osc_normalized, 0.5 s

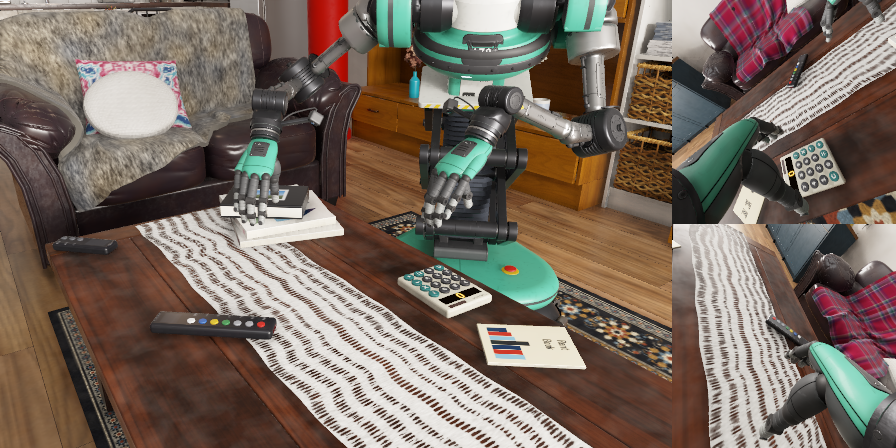R 518 -419 585, -2 0 -100, 100 0 -2, 96, tips 15 -12 123, 21 106 124, 4 106 125, -13 107 122, -28 104 102. L 537 -57 613, -1 0 -100, -76 65 1, 96, tips 15 12 123, 21 -106 124, 4 -106 125, -13 -107 122, -28 -104 102. Camera 1517 -83 990, -90 -17 -39, -19 98 -1

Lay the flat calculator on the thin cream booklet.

[-0.001, 0.003, -0.252, 0.000, 0.000, 0.000, -1.00, 0.000, 0.000, 0.000, 0.000, 0.000, 0.000, 0.000, 0.000, 0.000, 0.000, 0.000, 0.000, 0.000, 0.000, 0.000, 0.003, 0.002, -0.253, 0.000, 0.000, 0.000, -1.00, 0.000, 0.000, 0.000, 0.000, 0.000, 0.000, 0.000, 0.000, 0.000, 0.000, 0.000, 0.000, 0.000, 0.000, 0.000]
